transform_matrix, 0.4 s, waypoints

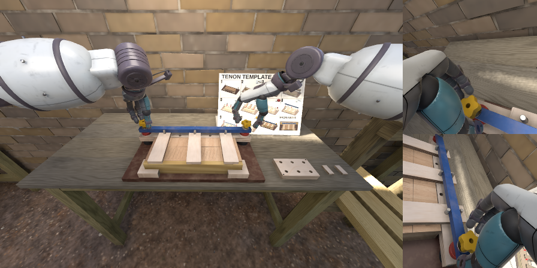R 760 -100 132, 1 -1 -100, 44 90 0, 52, tips 21 22 153, 30 95 154, 6 94 154. L 700 323 131, 1 -1 -100, -58 -82 1, 52, tips 22 -22 153, 30 -94 155, 6 -95 154. Camera 263 13 422, 79 12 -60, 15 -99 0
right matrix: -0.899 0.438 0.010 0.760 0.438 0.899 -0.006 -0.100 -0.012 -0.001 -1.000 0.132; gripper: 0.052; thumb: 0.021 0.022 0.153; index: 0.030 0.095 0.154; middle: 0.006 0.094 0.154
left matrix: 0.816 -0.578 0.010 0.700 -0.578 -0.816 -0.014 0.323 0.016 0.005 -1.000 0.131; gripper: 0.052; thumb: 0.022 -0.022 0.153; index: 0.030 -0.094 0.155; middle: 0.006 -0.095 0.154

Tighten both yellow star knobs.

right matrix: -0.994 0.110 -0.002 0.761 0.110 0.994 0.000 -0.099 0.001 -0.001 -1.000 0.131; gripper: 0.053; middle: 0.006 0.095 0.155
left matrix: 0.962 -0.275 0.000 0.701 -0.275 -0.962 0.000 0.323 0.000 0.000 -1.000 0.130; gripper: 0.053; thumb: 0.021 -0.022 0.153
